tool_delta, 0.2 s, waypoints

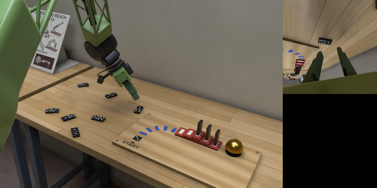R -9 520 986, 52 85 5, -20 6 98, 42. Base. Camera 579, 1 46 89, 100 -2 0

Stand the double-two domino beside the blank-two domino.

R534555486485502481500 B500500500
